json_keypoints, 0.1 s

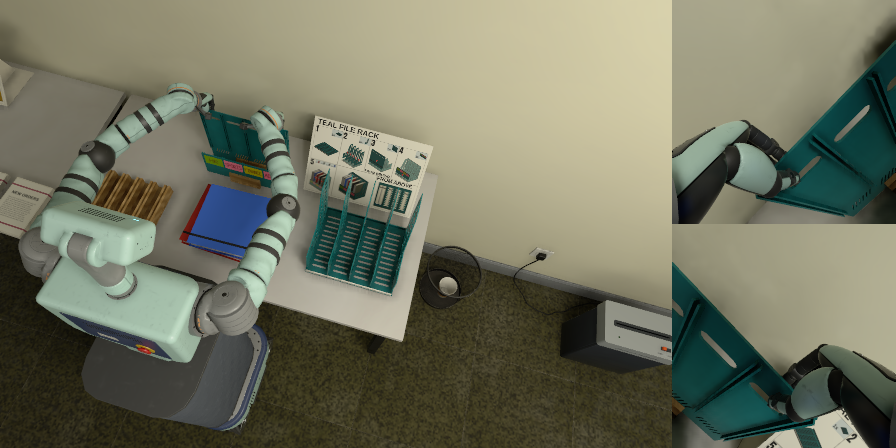R 703 -104 276, 0 0 -100, 100 0 0, 0, tips 13 34 104, 17 44 105, 4 45 105. L 703 136 278, 0 0 -100, -100 0 0, 0, tips 12 -34 104, 17 -44 105, 1 -44 105. Base. Camera -160 -493 1523, 43 8 -90, 28 -96 5
{"right": {"points": [703.2, -104.0, 396.2, 693.4, -104.2, 276.2, 713.4, -104.2, 276.2], "thumb": [13.0, 34.4, 103.7], "index": [17.3, 43.7, 105.3], "middle": [3.8, 44.5, 104.5]}, "left": {"points": [702.8, 136.1, 397.6, 692.8, 135.6, 277.7, 712.8, 135.6, 277.6], "thumb": [12.5, -34.5, 103.9], "index": [16.9, -43.9, 104.6], "middle": [1.0, -44.2, 104.6]}, "base": [0.0, 0.0, 0.000]}

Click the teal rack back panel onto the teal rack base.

{"right": {"points": [703.4, -104.8, 416.6, 693.3, -104.9, 296.6, 713.7, -104.9, 296.6], "thumb": [17.0, 61.9, 88.4], "index": [16.1, 23.7, 94.6], "middle": [3.9, 37.2, 100.2]}, "left": {"points": [703.1, 137.1, 418.6, 693.0, 136.8, 298.6, 713.0, 136.8, 298.6], "thumb": [16.9, -62.4, 88.8], "index": [16.3, -25.9, 94.9], "middle": [3.7, -33.5, 98.8]}}
